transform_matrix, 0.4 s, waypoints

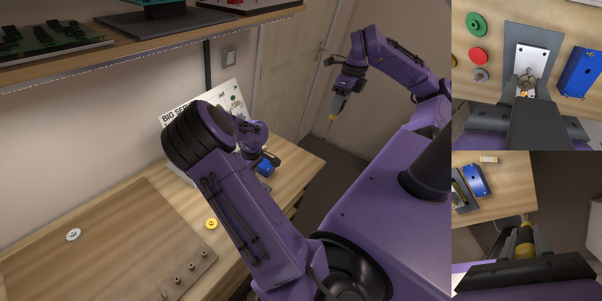R 319 -319 1140, 0 0 -100, 2 -100 0, 30. L 422 -7 923, 0 0 -100, 11 -99 0, 38. Base. Camera 108 388 1523, 54 -49 -68, -67 -75 1
right matrix: 1.000 0.020 0.000 0.319 0.020 -1.000 0.000 -0.319 0.000 0.000 -1.000 1.140; gripper: 0.030
left matrix: 0.994 0.106 -0.003 0.422 0.106 -0.994 -0.004 -0.007 -0.003 0.004 -1.000 0.923; gripper: 0.038
base: 0.000 0.000 0.000

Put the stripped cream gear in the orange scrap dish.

right gripper: 0.020
left matrix: 0.994 0.106 -0.002 0.422 0.106 -0.994 -0.004 -0.006 -0.002 0.004 -1.000 0.945; gripper: 0.028
